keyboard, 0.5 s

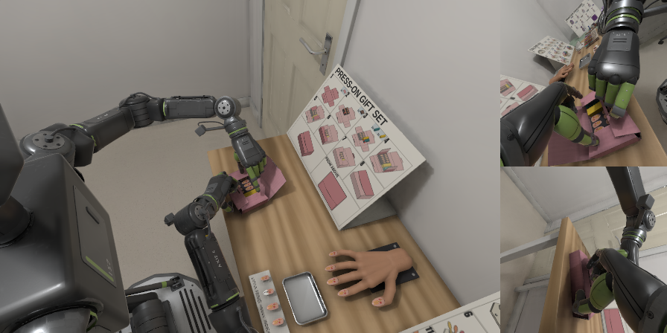R -66 721 484, 51 81 29, -7 -30 95, 30, tips 16 16 107, 16 78 108, 6 44 74, -10 40 66, -21 39 59. L -13 692 521, 11 97 -20, -48 23 85, 60, tips 15 4 125, 15 -97 126, 6 -44 74, -10 -40 66, -21 -40 59. Base. Camera 1548, -1 77 64, 100 2 0

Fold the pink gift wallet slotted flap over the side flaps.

L> a2 f3
